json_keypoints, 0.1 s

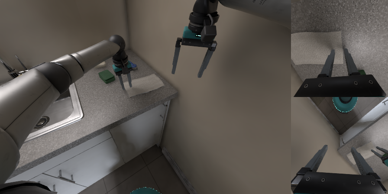R 461 -40 1121, 0 0 -100, 0 100 0, 80. L 528 234 939, 4 -5 -100, -65 76 -6, 30. Camera 87 19 1360, 67 16 -73, 24 -97 0
{"right": {"points": [460.7, -40.2, 1241.2, 460.7, -90.2, 1121.2, 460.7, 9.8, 1121.2]}, "left": {"points": [524.2, 240.3, 1058.6, 512.1, 253.4, 937.3, 544.8, 215.1, 940.4]}}

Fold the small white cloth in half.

{"right": {"points": [460.8, -40.4, 1241.2, 460.8, -90.5, 1121.2, 460.9, 9.5, 1121.2]}, "left": {"points": [525.4, 239.5, 1055.6, 513.3, 252.7, 934.3, 546.0, 214.4, 937.3]}}
